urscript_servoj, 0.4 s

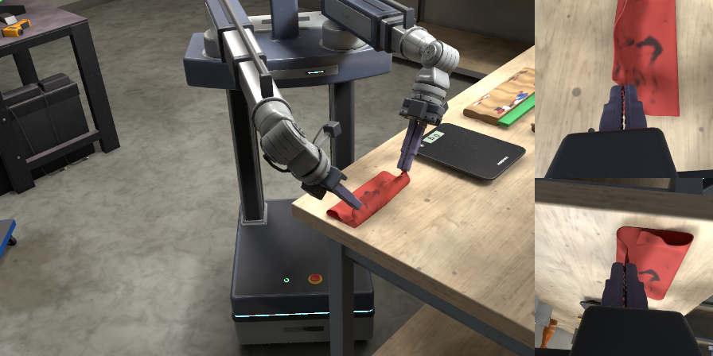R joints -13 167 195 36 -100 65, 720 126 955, -31 53 -79, -77 -63 -12, 1. L joints 21 20 35 33 -71 -64, 593 248 956, 49 -36 -79, -60 -80 -1, 2. Torso joints 655. Camera 1640 33 1633, -83 -6 -55, -2 100 -8
servoj([-0.2257, 0.167, 0.195, 0.6330, -1.7521, 1.1294]) # right
rq_move(251) # right
servoj([0.3666, 0.020, 0.035, 0.5783, -1.2320, -1.1133]) # left
rq_move(250) # left
set_torso([0.655])

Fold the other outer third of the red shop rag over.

servoj([-0.2056, 0.152, 0.180, 0.6083, -1.7517, 0.8004]) # right
rq_move(253) # right
servoj([0.3240, 0.007, 0.022, 0.5432, -1.2178, -1.3699]) # left
rq_move(252) # left
